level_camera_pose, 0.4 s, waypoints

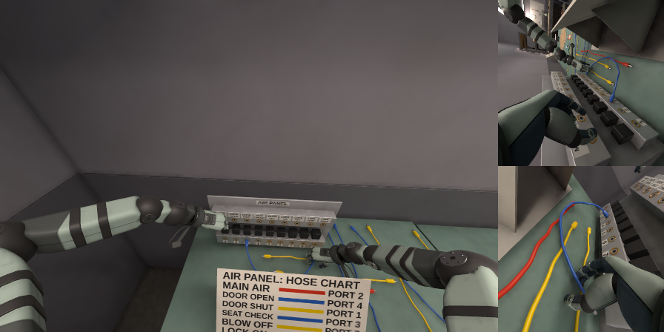R 287 757 340, 3 100 7, -90 0 43, 30, tips 13 18 105, 20 61 106, 5 61 105, -8 34 56. L -110 543 378, 5 86 50, -99 0 10, 16, tips 12 -19 104, 13 -60 106, 5 -36 62, -9 -34 55. Base. Camera 1595, 0 58 82, 100 0 0
R572689335503600507410500543030t500500500i500500500m500500500r500500500 L473636344505586550401500510016t500500500i500500500m500500500r500500500 B500500500

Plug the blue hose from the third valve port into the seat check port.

R572681335503600507410500543029 Lt500499500
